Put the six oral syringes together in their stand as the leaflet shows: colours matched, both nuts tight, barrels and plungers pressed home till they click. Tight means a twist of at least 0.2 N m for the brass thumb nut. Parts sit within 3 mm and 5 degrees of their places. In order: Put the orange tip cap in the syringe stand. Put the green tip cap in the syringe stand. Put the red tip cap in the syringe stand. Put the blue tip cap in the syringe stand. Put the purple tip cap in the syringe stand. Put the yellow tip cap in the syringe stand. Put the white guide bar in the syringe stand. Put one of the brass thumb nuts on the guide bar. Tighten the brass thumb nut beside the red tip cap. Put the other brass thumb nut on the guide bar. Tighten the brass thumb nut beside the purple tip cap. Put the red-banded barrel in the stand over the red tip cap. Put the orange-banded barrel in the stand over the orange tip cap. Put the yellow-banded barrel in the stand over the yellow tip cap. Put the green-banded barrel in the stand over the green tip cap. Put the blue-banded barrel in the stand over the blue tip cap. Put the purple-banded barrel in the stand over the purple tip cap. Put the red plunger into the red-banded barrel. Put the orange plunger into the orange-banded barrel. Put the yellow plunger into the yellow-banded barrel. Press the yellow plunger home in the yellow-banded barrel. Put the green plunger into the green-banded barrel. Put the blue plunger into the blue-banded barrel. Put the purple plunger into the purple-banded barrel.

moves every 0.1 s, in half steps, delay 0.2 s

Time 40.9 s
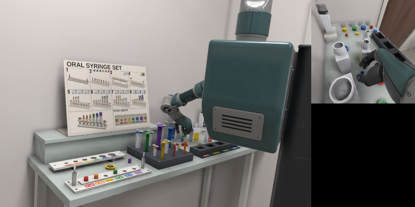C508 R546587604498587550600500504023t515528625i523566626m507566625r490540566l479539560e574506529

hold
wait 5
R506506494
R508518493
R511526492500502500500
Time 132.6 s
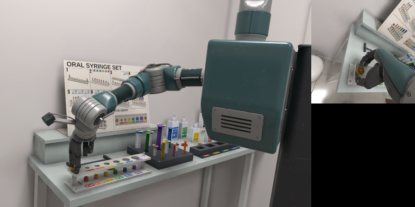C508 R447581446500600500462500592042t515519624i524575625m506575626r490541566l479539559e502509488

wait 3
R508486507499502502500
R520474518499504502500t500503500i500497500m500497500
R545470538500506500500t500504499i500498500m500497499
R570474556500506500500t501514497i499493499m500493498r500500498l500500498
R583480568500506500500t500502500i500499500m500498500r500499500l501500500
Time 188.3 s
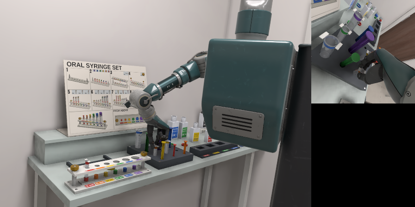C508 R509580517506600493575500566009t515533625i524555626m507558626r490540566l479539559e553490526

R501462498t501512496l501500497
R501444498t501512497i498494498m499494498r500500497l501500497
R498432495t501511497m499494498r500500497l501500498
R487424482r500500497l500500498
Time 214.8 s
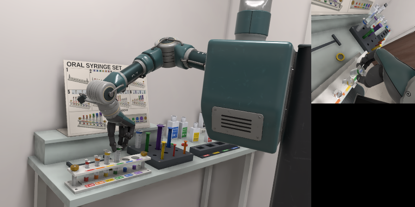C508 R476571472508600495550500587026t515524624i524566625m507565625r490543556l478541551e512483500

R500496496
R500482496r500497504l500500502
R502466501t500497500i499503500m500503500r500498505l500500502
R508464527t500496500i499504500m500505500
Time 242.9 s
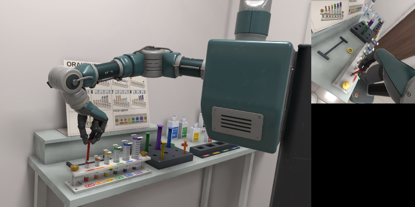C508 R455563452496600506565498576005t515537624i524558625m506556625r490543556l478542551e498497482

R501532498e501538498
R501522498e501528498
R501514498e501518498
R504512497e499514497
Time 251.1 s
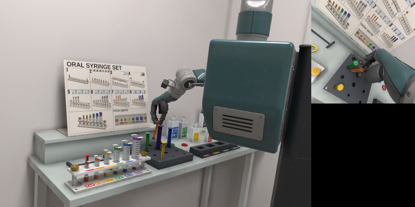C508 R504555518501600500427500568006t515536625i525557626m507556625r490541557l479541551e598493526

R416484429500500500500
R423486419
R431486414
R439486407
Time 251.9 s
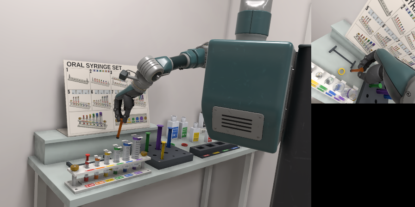C508 R473549486500600500427500568006t515536625i525557626m507556625r490542556l478542551e547479523

R458500402
R462518411
R475530438498500499500
R488534468
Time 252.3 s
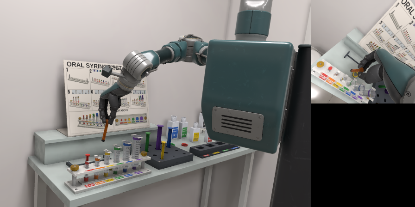C508 R463549463500600501427500568006t515536625i525557626m507556625r490542556l478542551e527478512

R497524489
hold
R502500496
hold
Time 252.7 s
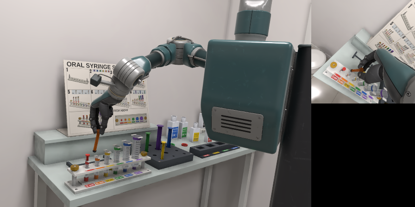C508 R461554459501600500427501568006t515536625i525557626m507556625r490542556l478542551e522481509

hold
R499500497499498497500
R499500497498498495500t501511496r500501499
R500500496499498490500
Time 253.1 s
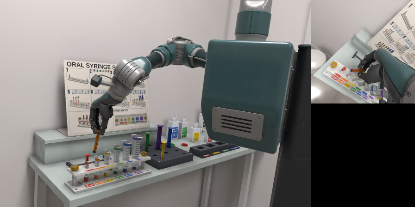C508 R461554459501600499427501568006t515536625i525557626m507556625r490542556l478542551e522481509

R500500496499496490500
R500500496499496490500
R500500496499496490500
R500500496499498490500
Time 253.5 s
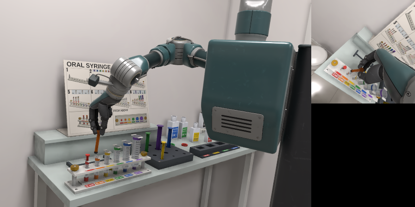C508 R461554458508600498426507566006t515536624i525557626m507556625r490543556l478542550e522481509

R499500497499498490500
R499502497499498493500
R500502496499498497500
R502504496
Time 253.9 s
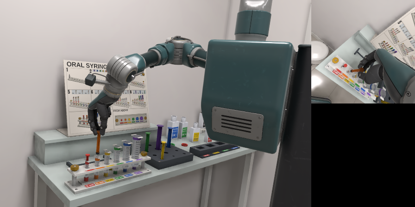C508 R461555458515599497425513565006t515536624i525557626m507556625r490543556l478542550e521481508

R502506496
R501508498
R499508497
R499508497
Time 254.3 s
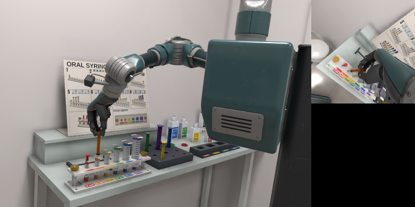C508 R461556458515599497425514565006t515536624i525557626m507556625r490543556l478542550e521481508

R502508496
R502506496
hold
hold
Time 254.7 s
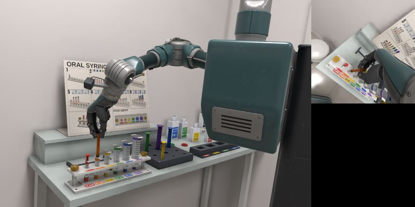C508 R461558458515599497425514565006t515536624i525557626m507556625r490543556l478542550e520482508

R501518498
R501540498
R501552498
R500552496
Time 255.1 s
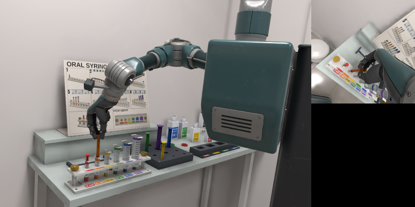C508 R461560458515599497425514564006t515536624i525557626m507556625r490543556l478542550e520485508

R500538496
R501524498
R501516498
R501512498
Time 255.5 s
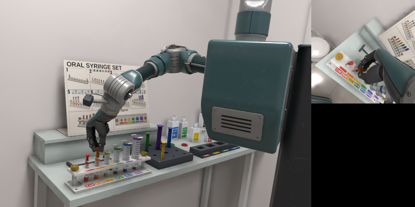C508 R461570458515599497425514564006t515536624i525557626m507556625r490543556l478542550e518490508

R501506498
hold
hold
hold
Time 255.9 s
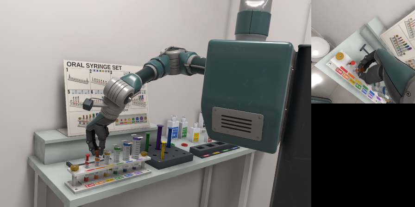C508 R461572458515599497425513564005t515537624i524557625m506556625r490543556l478542550e518491508

R502502496
R502504496
hold
hold
R499502497
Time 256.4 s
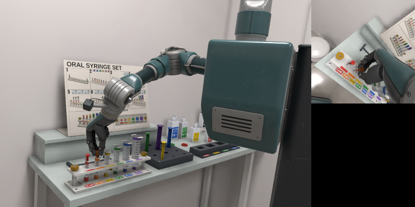C508 R461572458515599497425513565004t515537624i524556625m506555625r490543556l478542550e518491508

hold
Rt501507498i499496499
Rt500502500i500499500m500499500
Rt500499500i500501500m500501500
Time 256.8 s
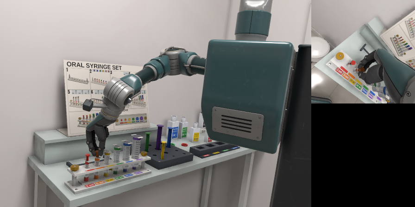C508 R461572458515599497425513565005t514536624i525556626m506555625r490543556l478542550e518491508

Rt500499500i500502500m500502500
Rt500498500i500502500m500503500
Rt500498500i500503500m500503500
Rt500495500i500507500m500507500r500499501l500499501
Rr500499502l501497503
Rt501496500i499504500r500500505l500499504
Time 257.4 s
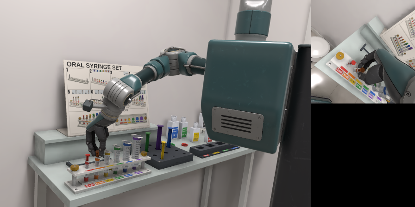C508 R461573458515599497425514565013t514533624i525561625m506560625r490542556l478542551e518491508

Rr500499504l500499503
R501496498m500501500r500499507l500499505
R502482496r500499505l501499504
R504462497r500499504l501500504
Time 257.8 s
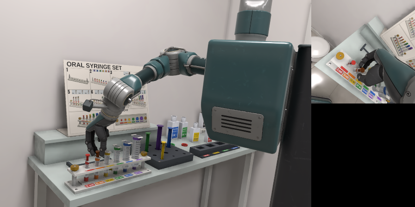C508 R461572458515599497425514564021t515529624i524565625m506564625r490541563l478539557e518491508

R508438502
R517426511499496502500t500497500i500503500m500503500r500500501e533452518
R541440534501490503500
R564464553502484505500i500502500
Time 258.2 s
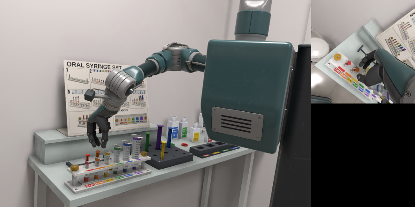C508 R463561459515599497424513564022t515528624i524566625m506565625r490540566l479539559e522484510

R579482564499482506500
R580490567499480506500
R578496566502480505500
R577496563502482505500
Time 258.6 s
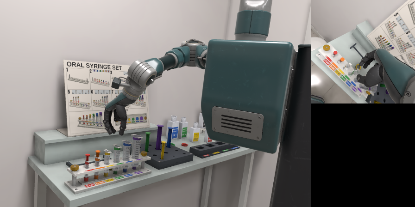C508 R478556473511599498416510554026t515526624i524568625m506567625r490540566l479539559e545482522

R579496564501482507500
R581496565501480507500e670526511
R580496567502480505500
R578496566502482505500
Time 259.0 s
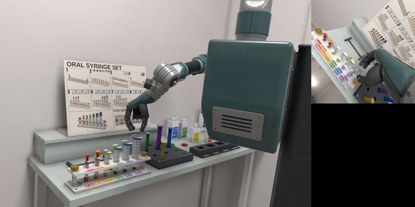C508 R496555489505600500408505539026t515526624i524568625m506567625r490540566l479539559e577486529

R578500566499482506500
R576506565501482507500
R565526556502484505500
R548544542503488504500
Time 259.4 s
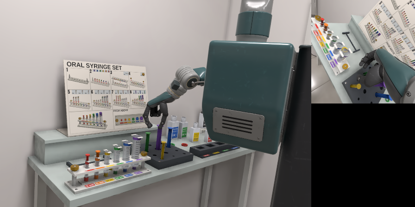C508 R512556503500600500404500527026t515526624i524568625m506567625r490540566l479539559e612498521

R526546523502492501500
R511538508
R502520501e505494498
R501506498e503492499
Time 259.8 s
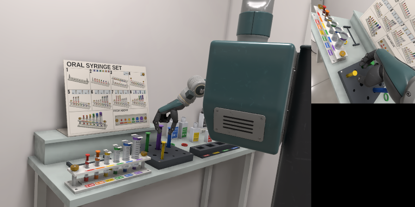C508 R517565508500600500402500522026t515526624i524568625m506567625r490540566l479539559e622503515

hold
hold
R500510496
R498522495
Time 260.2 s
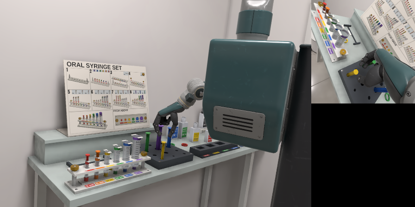C508 R517565508500600501402500522026t515526624i524568625m506567625r490540566l479539559e622502515

R498528495498502499500
R498528495t500503500i500497500m500498500
R500524496t500505500i500495500m500496500
R500518496t500505500i500495500
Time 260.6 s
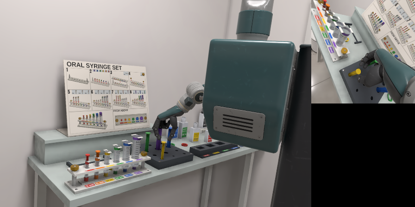C508 R517570508500600499403500523025t515527624i524567625m506567625r490540566l479539559e620501516

R500510496t500504500i500495500m500496500
Rt500504500i500495500m500496500
Rt500504500i500494500m500496500
Rt500499500i500499499m500496500
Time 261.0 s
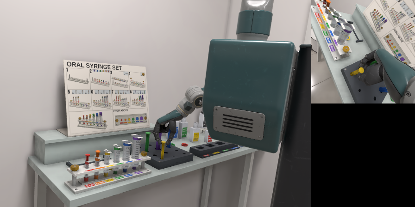C508 R517573508500600500403500523015t515532624i524561626m506562625r490540566l479539559e619501517

Ri500500499m500495500
R501496498t500504499i499497499m499500500
R501480498t501510497i499494499m500500499r500500498l500500499
R500460496t501509498i499495499r500500497l500500497
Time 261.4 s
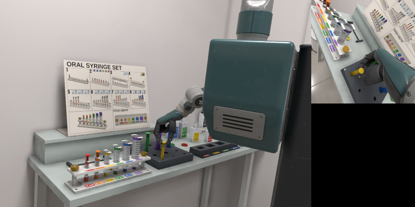C508 R517572508500600500403500523013t515531625i524559625m506559625r490540566l479539559e619501517

R500436496t501508498i499495499m500498499r500500497
R500414496i499494499m500497499r500500497l501501497
R498398495t501508498i499494498r500500497
R491394488t501509498i499493498r500500497l501501498
